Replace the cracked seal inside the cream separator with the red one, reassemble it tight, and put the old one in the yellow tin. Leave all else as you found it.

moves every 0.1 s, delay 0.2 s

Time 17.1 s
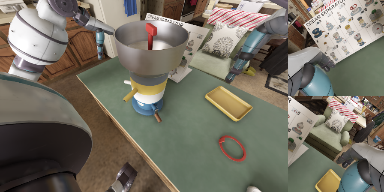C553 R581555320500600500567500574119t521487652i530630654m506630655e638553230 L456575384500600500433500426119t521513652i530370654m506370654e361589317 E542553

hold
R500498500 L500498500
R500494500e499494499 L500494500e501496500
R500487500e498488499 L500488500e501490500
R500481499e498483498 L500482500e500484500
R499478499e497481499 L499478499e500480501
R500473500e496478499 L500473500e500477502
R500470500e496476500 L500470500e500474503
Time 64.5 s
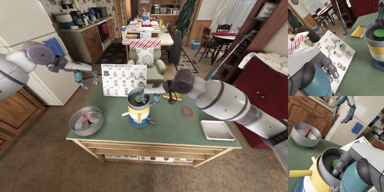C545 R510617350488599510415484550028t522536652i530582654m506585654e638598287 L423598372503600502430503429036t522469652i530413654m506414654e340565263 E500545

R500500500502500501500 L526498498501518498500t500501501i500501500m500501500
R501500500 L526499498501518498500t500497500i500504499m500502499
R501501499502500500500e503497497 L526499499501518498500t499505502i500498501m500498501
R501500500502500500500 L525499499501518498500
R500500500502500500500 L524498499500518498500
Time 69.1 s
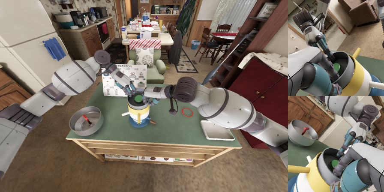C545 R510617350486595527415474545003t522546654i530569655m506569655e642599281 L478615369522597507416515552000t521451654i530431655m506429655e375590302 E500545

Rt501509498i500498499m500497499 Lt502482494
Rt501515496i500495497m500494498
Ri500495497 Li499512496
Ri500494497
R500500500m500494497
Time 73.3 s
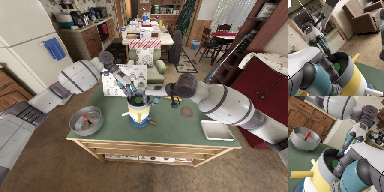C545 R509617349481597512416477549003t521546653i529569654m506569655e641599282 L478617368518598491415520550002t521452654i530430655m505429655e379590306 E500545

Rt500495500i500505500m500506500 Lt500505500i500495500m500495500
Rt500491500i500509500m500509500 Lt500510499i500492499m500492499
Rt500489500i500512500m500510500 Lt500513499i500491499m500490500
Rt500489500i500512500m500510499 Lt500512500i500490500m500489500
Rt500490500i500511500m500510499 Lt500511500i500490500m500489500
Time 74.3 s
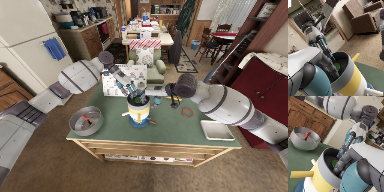C545 R509618349481597512416477549039t521528653i529588654m506588654e641599282 L478617367518598491415520549040t521472653i530412655m506411654e379590306 E500545

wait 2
R500499500t500497500i500503500m500503500 L500498500t500504500i500496500m500496500
R500497500t500495500i500505500m500505500 L500494500t500505500i500495500m500495500
R500493500t500495500 L501488499
R500491500 L501483499
R499489500 L500480499500499501500
R499488500 L499479500500498501500
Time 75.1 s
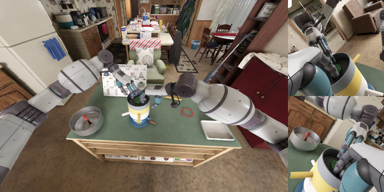C545 R509616349481597512416477549048t521524653i530593654m506593654e641598283 L478614367518598491415520550049t521477653i530407655m506407654e379588306 E500545

R499486500 L497482499499495500500e492490498
R500485500 L495486498498492500500
R500487500 L492491497497487500500
R501489500499501500500 L489494498497484501500
R503491502498502500500 L488496497497482501500
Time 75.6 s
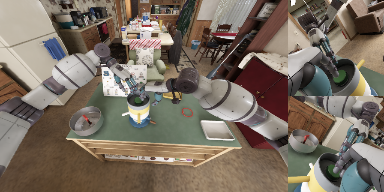C545 R509609349481597512416477549049t521523653i530593654m506593654e641595285 L476605367517598491411520542050t521477653i530407655m506407654e375584305 E500545

R505491503496503500500 L488496497497482501500
R508493505494505500500 L488498495497482500500
R510495507493506500500 L489498496497482500500
R512497508493506499500 L489497496497482501500
R513499508493507499500 L489497496497482501500e478491479
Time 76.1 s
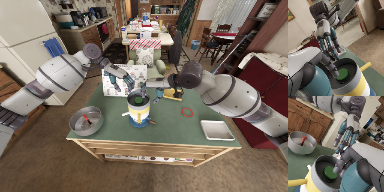C545 R511605350481598508418480554049t521523653i530593654m506593654e641594286 L471604365518598491403519515050t521477653i530407655m506407654e367584297 E500545

R513498508493507500500 L488497496497481500500
R513498506492507500500e505492500 L488497496497481500500
R512496506493507500500 L488496495497482501500
R512497507493507500500 L488495495497482501500
R512498507493507500500 L489497496497482500500
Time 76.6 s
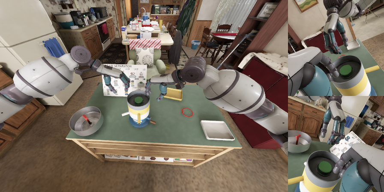C545 R517604353481598497425487565049t521523653i530593654m506593654e643591286 L466602363519598491403518482050t521477653i530407655m506407654e356579286 E500545

R512499507492507500500 L490498496497482500500
R510500508493507500500 L493500495497482499500
R509501508494507501500 L495502495497482498500
R507503507495507502500 L497506495497482497500
R505507507496508502500 L499507495497483497500e489493482
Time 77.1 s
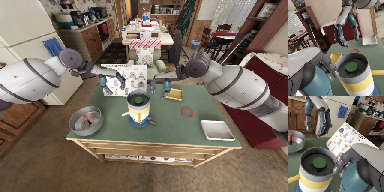C545 R524603356479597487434497575049t521523653i530593654m506593654e644588286 L461600361522597492415515449050t521477653i530407655m506407654e347575275 E500545

R503509506497508503500 L501508494497483496500
R501509506497509504500 L501508494497482496500
R500510506498509504500 L501510493497482496500
R500510506498509504500 L501508494497482496500
R500510507498509504500 L501508494497482496500
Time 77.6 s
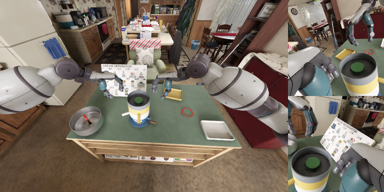C545 R525606359473595483444499583049t521523653i530593654m506593654e645590284 L461604359529595494433515427050t521477653i530407655m506407654e343573268 E500545

R500511507498509505500 L500509494497482496500
R499511507498509504500 L500508494497482496500
R500511507499509504500 L501509494497482496500
R500510507499509504500 L501508494497482496500
R502511506498509504500 L502509493497482496500
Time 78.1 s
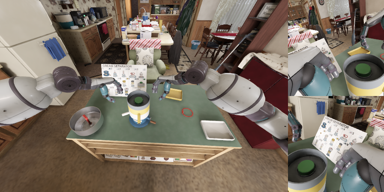C545 R525612363463592485460499591049t521523653i530593654m506593654e645595281 L461608356538593499464514408050t521477653i530407655m506407654e340573261 E500545

R501511506498509505500 L502508493497482497500e500505497
R501512506498509504500 L502509494496482497500
R500513506499508504500 L501508494496483497500
R499513505499506503500 L501509494497483496500
R497515503499504502500 L501509493497482496500
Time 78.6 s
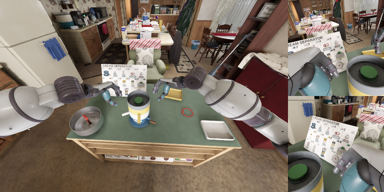C545 R525616366455588488473499596049t521523653i530593654m506593654e645598278 L462612353542590506492511401050t521477653i530407655m506407654e340576259 E500545

R496516501499503501500 L502509493497482496500
R495517499 L502509494497482497500
R496517498 L502510494497483497500
R495517499 L504513495497485497500
R494517499 L506516496497488498500
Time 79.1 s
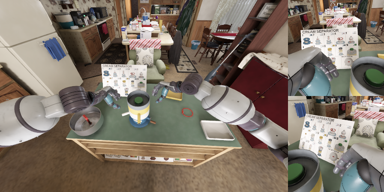C545 R523625367451587490480500598049t521523653i530593654m506593654e643604275 L463617350546587516526504403050t521477653i530407655m506407654e344585260 E500545

R493517498e497507499 L508523499498493499500e512520509
R493517497e498506498 L510528501499496500500e511519507
R494517497 L510532502
R494516497 L510531502
R494516497 L508530503
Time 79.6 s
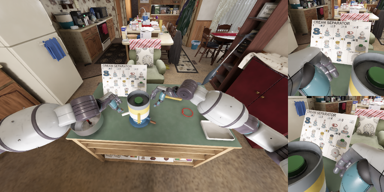C545 R520633366451587490480500598049t521523653i530593654m506593654e641607274 L466627349546586520540500408050t521477653i530407655m506407654e349595263 E500545

R494515497 L508526503
R495511498 L506518503
R497507500 L504512501
L503505500
hold
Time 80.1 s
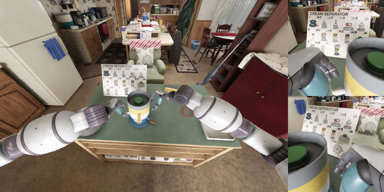C545 R517640365451587490480500598049t521523653i530593654m506593654e639611273 L470639351546587520540500408050t521477653i530407655m506407654e353602263 E500545

L500500500
hold
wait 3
R499500499 L502500501
R498500499 L504500501
R497500500 L505501501e503501506
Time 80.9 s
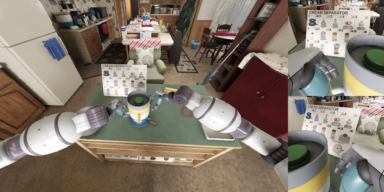C545 R517640365451587490480500598049t521523653i530593654m506593654e639611274 L471640351546587520540500408050t521477653i530407655m506407654e353603263 E500545

R496500500 L505500501
R495500499 L506499502
R494500498 L507499502
R495500498 L507500502
R495500499 L506500502
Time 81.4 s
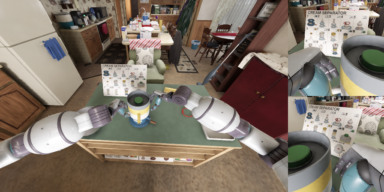C545 R515640365451587490480500598049t521523653i530593654m506593654e638612274 L474640351546587520540500408050t521477653i530407655m506407654e355604265 E500545

R496500499 L505500502
R496500499 L504500501
Rt501500500i501500500 L504500501t501500500
Rt502500500 Lt502500501
Li502500500
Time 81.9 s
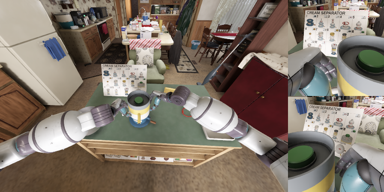C545 R514640364451587490480500598050t520523653i529593654m506593654e637612275 L475640352546587520541500409050t520477653i529407654m506407654e357605267 E500545

hold
Rt503500500 Lt503500500
hold
Lt504500500
R498499499t503500501i502500501
R498498499t504500501 L503498501i502501500
R498497499 L503496501t504499500
R497495499t504500500 L503494501
R496494498 L503494500t504499500i502501501
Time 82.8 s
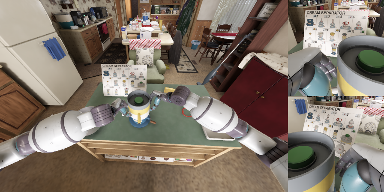C545 R514640364451587490480500598050t521523654i530593655m506593654e637612275 L475639352545587520541500409050t520478653i530407654m506407654e357605267 E500545

R496494498i501500500 L503494500
R496495498 L503494500t505499500
R497495498t504500500 L503494500t505499501
R497496498
Ri501499499 L504498500
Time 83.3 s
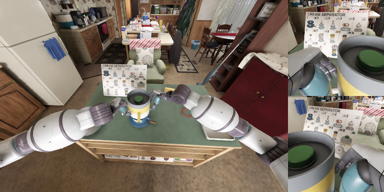C545 R514637364451587490480500598050t521523653i530594655m506593654e637612275 L475637352545587520541500409050t521477653i530406655m506407654e357604267 E500545

Li501502499
hold
Ri501498500
Lt504499499
R496499498 L503499500i501503500
R496498498 L503498500
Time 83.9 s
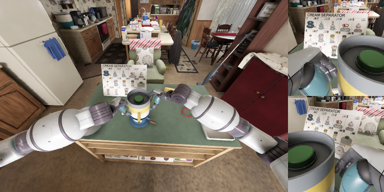C545 R514637364451587490480500598050t521523653i530594654m506593654e637611275 L475636352545587520541500409051t521477653i530406655m506407654e357604268 E500545

R496496498t505500500 L503497500
R495492498i501498500 L503493500i500503500
R495488498 L503489500
R495483498 L503484500
R497480498e501492506 L503481499e500492508
R497477498t505501500e502490507 L503478500
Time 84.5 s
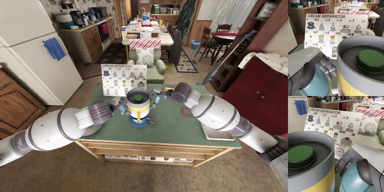C545 R513633364451587490480500598050t521523653i530593654m506593654e637610277 L475633352545587520541500409051t521478653i530407655m506407654e356603268 E500545

R497477498 L503477500
R496477497 L503478500t505498501i501503500
R496476497i501498500 L502476501
R496475497 L502476501i501503499
R496477498t504501501 L503475500t506497500
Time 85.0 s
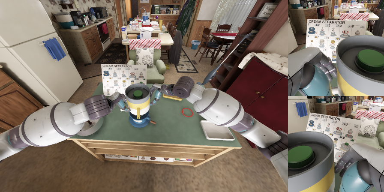C545 R513623364451587490480500598050t521523653i530593654m506593654e638606280 L475623352545587520541500409051t521478653i530407655m506407654e356599272 E500545

R496476499i501497500 L503475500
R496477499 L503476501e502491512
R496479498 L503478501t506497500e502491512
R496482498 L503480501i501503500e503493511
R496487498i501497500 L504485500t506497500e504496508
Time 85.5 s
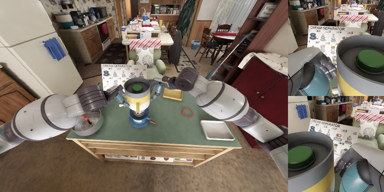C545 R513611364451587490480500598050t521523654i530593655m506593654e637602284 L474612352545587520540500409050t521478653i530407654m506407654e356595276 E500545

R496490498t505501500 L504489501
hold
hold
R496500498i501496500 Li501504500
Lt507497500
